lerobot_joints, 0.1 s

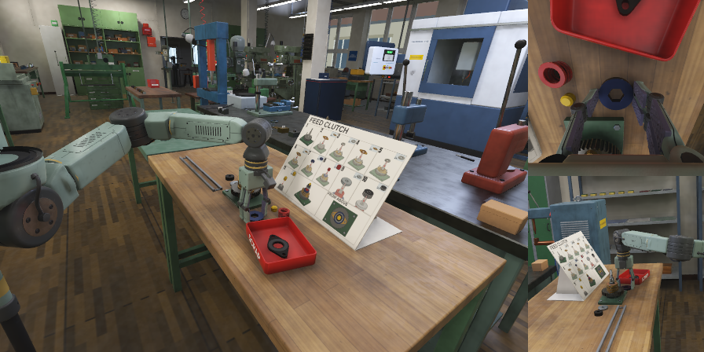R joints -55 103 87 99 77 91 43, 739 46 882, 0 0 -100, -100 -6 0, 55. Torso joints 618. Base. Camera 406 -575 1304, 46 80 -39, 87 -49 4
{"j1.pos": -55.4, "j2.pos": 102.5, "j3.pos": 87.4, "j4.pos": 98.6, "j5.pos": 77.2, "j6.pos": 90.6, "j7.pos": 42.8, "grip.pos": 46, "t1.pos": 618.0, "forward.pos": 0.0, "left.pos": 0.0, "turn_left.pos": 0.0}

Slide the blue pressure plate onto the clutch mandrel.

{"j1.pos": -55.6, "j2.pos": 104.4, "j3.pos": 85.3, "j4.pos": 97.2, "j5.pos": 75.1, "j6.pos": 92.6, "j7.pos": 43.8, "grip.pos": 40, "t1.pos": 618.1, "forward.pos": -0.1, "left.pos": 0.2, "turn_left.pos": 0.0}
